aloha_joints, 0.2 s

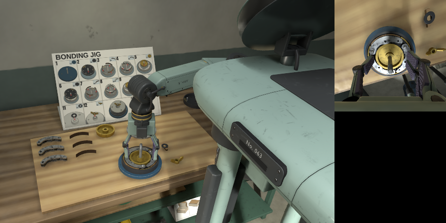R joints 36 106 -77 137 -70 88 119, 483 181 63, 0 -2 -100, -30 -95 2, 80. Torso joints 611. Base. Camera -271 462 726, 77 -37 -52, -39 -92 8
[0.626, 1.848, -1.349, 2.383, -1.217, 1.536, 2.083, 0.67, 0.611, 0.000, 0.000, 0.000]

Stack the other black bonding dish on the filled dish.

[0.628, 1.857, -1.325, 2.375, -1.193, 1.548, 2.078, 0.67, 0.611, 0.000, 0.000, 0.000]
